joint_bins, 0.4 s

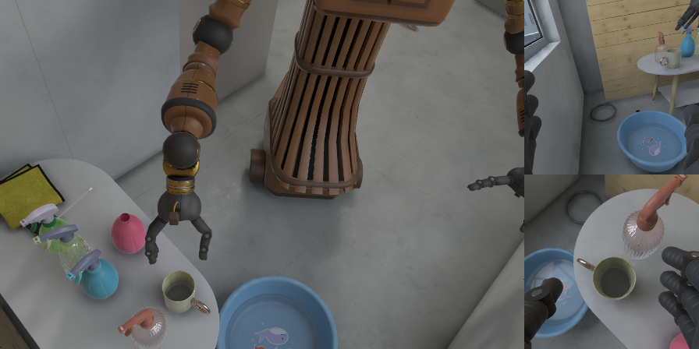R joints 11 27 79 31 -52 82, 649 -437 640, 63 2 -78, 3 -100 0, 88, tips 0 -54 145, 23 52 147, 0 52 147, -23 52 147. L joints -9 36 73 -44 63 144, 499 339 695, 61 -79 -7, -78 -59 -23, 126, tips 0 76 145, 23 -74 147, 0 -74 147, -23 -74 147. Torso joints 640. Camera 1064 -375 1577, -56 11 -82, 0 99 13

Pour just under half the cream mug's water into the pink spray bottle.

128 128 127 128 128 128 179 128 128 128 128 128 128 128 128 128 128 128 128 128 128 127 128 128 128 255 128 128 128 128 128 128 128 128 128 128 128 128 99
